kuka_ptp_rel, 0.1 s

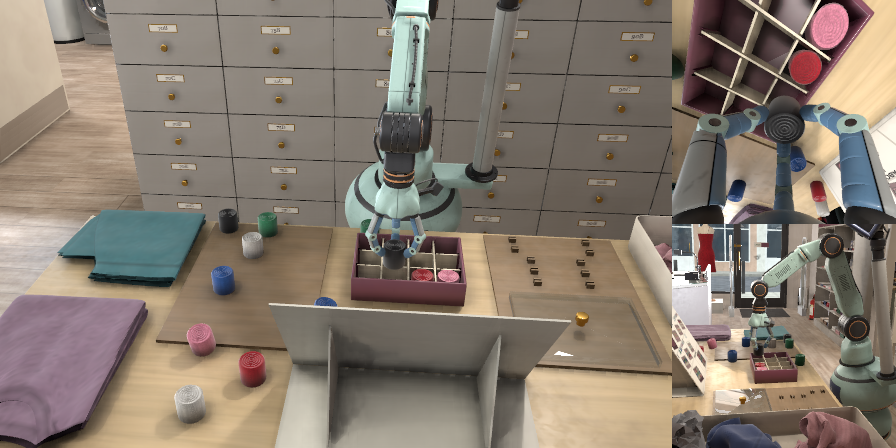R joints 2 4 113 0 52 -3, 391 -14 120, 0 0 -100, 100 1 0, 41, tips 0 -28 146, 25 14 146, -26 14 146. Torso joints 180. Base. Camera 1454 -8 822, -85 -10 -52, -12 99 -1

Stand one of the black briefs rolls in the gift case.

PTP_REL {A1 -0.08, A2 0.41, A3 0.31, A4 -0.01, A5 -0.72, A6 0.08}
GRIP(26.5)
